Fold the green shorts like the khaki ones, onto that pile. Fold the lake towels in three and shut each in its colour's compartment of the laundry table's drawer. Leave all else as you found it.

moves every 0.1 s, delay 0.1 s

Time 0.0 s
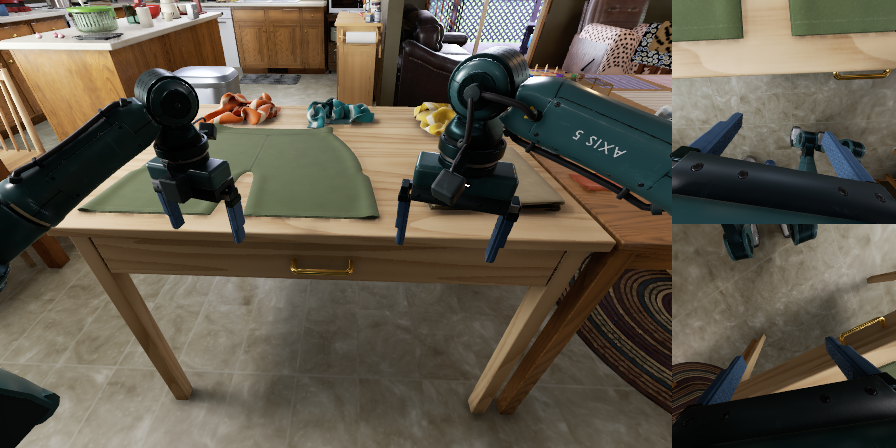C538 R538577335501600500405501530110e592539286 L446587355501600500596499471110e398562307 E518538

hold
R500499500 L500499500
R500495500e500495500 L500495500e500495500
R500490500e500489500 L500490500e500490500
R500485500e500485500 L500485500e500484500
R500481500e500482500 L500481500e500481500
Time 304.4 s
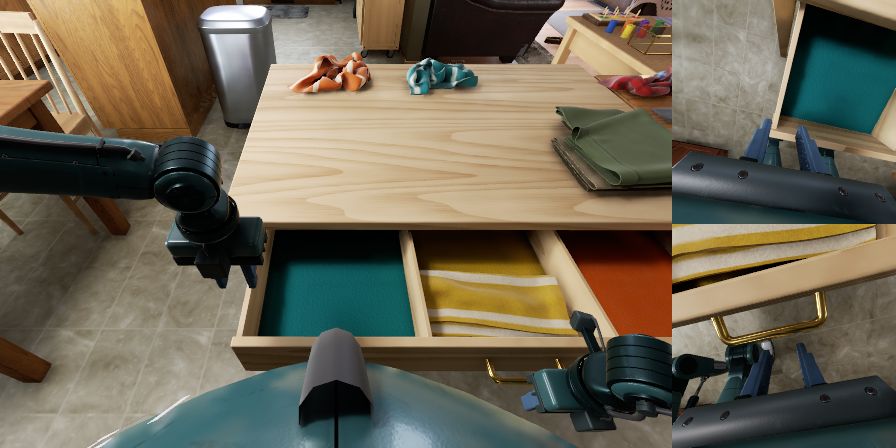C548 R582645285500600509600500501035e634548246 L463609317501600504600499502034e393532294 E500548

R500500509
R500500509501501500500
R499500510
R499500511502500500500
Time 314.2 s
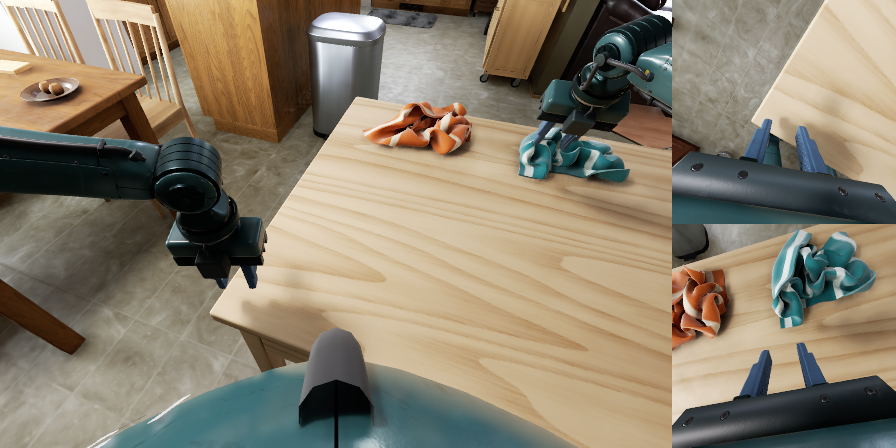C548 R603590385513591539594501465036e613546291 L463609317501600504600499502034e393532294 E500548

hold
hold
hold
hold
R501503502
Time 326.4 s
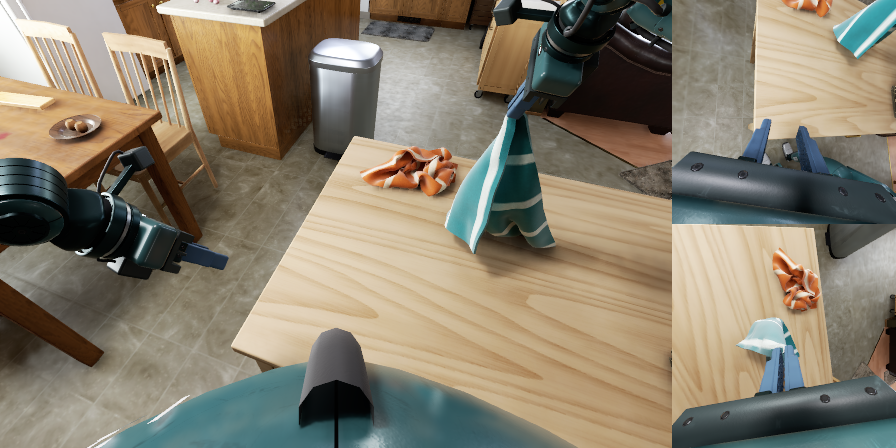C548 R571567372501591540527461588005e613536291 L456596319547582533581475448036e370537259 E500548

R485484491500483495500 L497495501504505496500
R485484492500483495500 L498495502505505496500
R484484491499483495500 L498495501505505496500
R485483490500483495500 L497495501504505496500
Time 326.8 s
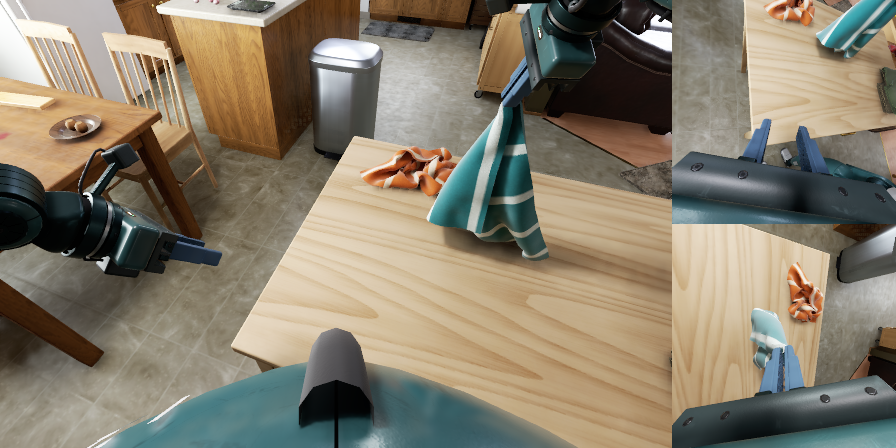C548 R565560368498592540500460592005e613533291 L455594320555576535575473440036e368538254 E500548

R485484490500483495500e497488501 L497495501504505496500
R485485490500483495500e497488501 L498496501505505496500
R485485491500483495500e496493503 L498495501505505496500
R485485491500483495500e495494504 L497495501504506496500
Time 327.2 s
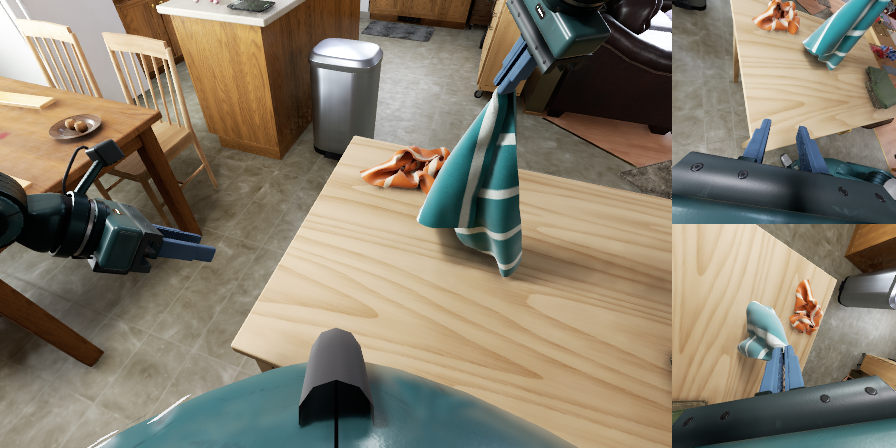C548 R558553364495592540474461588004e611528292 L454591320562570536569474433036e367539249 E500548

R484487490500483495500e495493503 L497496501504506496500
R484487490500483495500 L497496501505505496500
R485487490500483495500 L497495501505505496500
R485487491501483495500 L498495501504505496500
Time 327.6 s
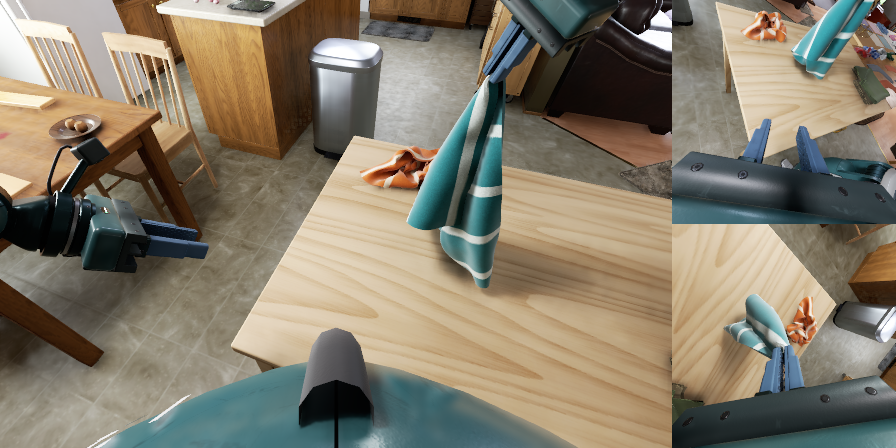C548 R551546359492592538447464577004e609525294 L452589321569563535561475425036e367539245 E500548

R484487491502482495500 L498495501504505496500
R485487491502483495500 L497495501505505496500
R485487490502483495500 L497495501505505496500
R484488490502483495500 L498495501505505496500
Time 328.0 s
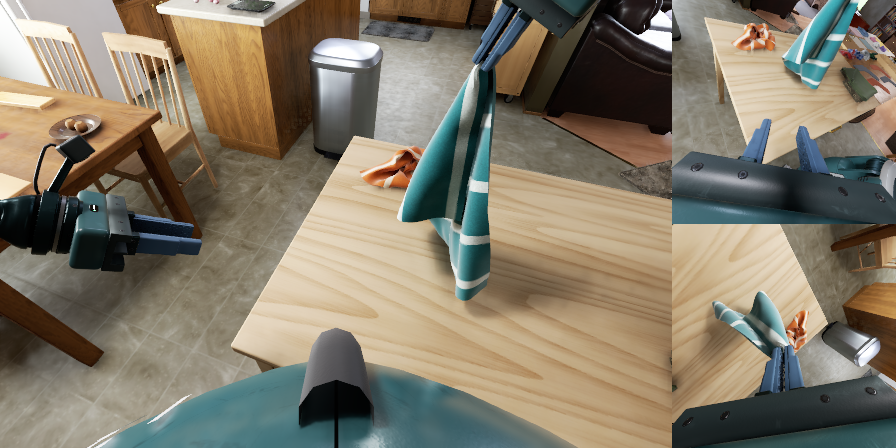C548 R545542356489592538429466562004e607523295 L451587321575557533554476419036e366539244 E500548

R484489490502483495500 L498495501504506496500
R485490491501483496500 L497495501504506496500
R485490491501482496500 L497495501505505496500
R485490491502483495500 L498496501505505496500
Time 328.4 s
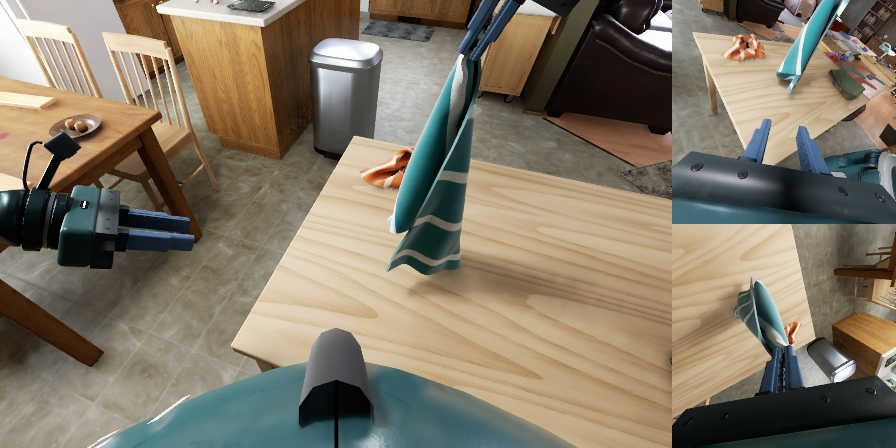C548 R539537351486592537413470540004e604520296 L450585322581551531546479414036e366540243 E500548

R485490490502483495500 L498496501505505496500
R484491490502483495500 L498495501504505495500
R485493490502483496500 L497495501504505495500
R485494490503483496500 L498495501505506496500
